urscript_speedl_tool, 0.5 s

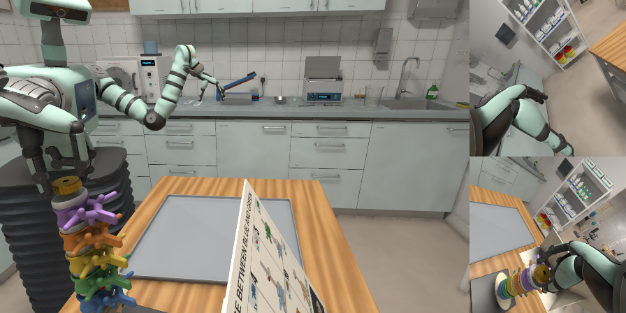R -205 145 288, 0 100 0, 97 0 26, 9, tips -4 24 104, 29 55 105, 5 38 59. L -101 196 1156, 0 100 0, -98 0 -19, 81, tips 13 10 103, 18 -89 104, 3 -90 105. Base. Camera 1305, 0 37 93, 100 1 0

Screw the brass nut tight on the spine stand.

speedl(in_tool([0.000, 0.000, 0.000, 0.00, 0.00, 0.00]), a=5) # right
rq_move(255) # right
set_thumb([0.020, 0.007, 0.000]) # right
set_index([-0.010, -0.011, -0.003]) # right
set_middle([0.000, 0.000, 0.000]) # right
speedl(in_tool([0.000, 0.000, 0.000, 0.00, 0.00, 0.00]), a=5) # left
rq_move(0) # left
set_thumb([0.000, 0.000, 0.000]) # left
set_index([0.000, 0.000, 0.000]) # left
set_middle([0.000, 0.000, 0.000]) # left
set_base([0.000, 0.000, 0.000])
